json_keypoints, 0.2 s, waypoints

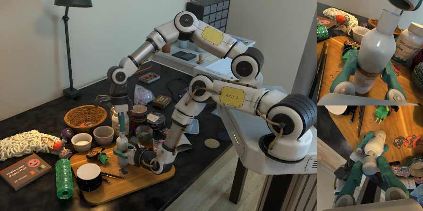R 528 -113 945, -6 28 -96, 21 -93 -29, 24. L 531 -105 843, 74 -65 -14, -66 -75 0, 40. Camera 485 818 1598, -8 -85 -52, -100 8 4
{"right": {"points": [535.5, -146.5, 1059.8, 523.3, -91.9, 951.4, 532.5, -133.4, 938.5]}, "left": {"points": [441.7, -26.7, 860.0, 511.2, -127.6, 842.9, 550.8, -82.5, 842.7]}}

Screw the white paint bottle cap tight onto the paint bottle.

{"right": {"points": [536.9, -150.4, 1052.4, 525.5, -96.5, 944.4, 532.5, -128.8, 933.2]}, "left": {"points": [441.6, -26.9, 859.6, 514.3, -124.1, 842.7, 547.5, -86.2, 842.6]}}
